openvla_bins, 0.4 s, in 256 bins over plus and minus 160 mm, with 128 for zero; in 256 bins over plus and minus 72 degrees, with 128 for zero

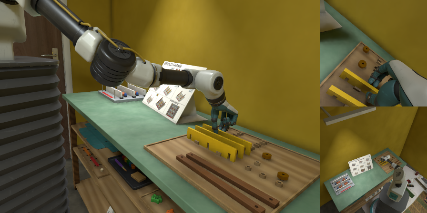R 226 91 804, -5 96 27, 80 -12 58, 18, tips 15 31 124, 24 63 125, 6 63 125, -10 40 66, -21 39 60. Base. Camera 1126, 5 -96 -27

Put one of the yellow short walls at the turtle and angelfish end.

128 129 128 128 128 128 25 128 131 128 128 125 128 128 124 128 128 128 128 128 128 128 128 128 128
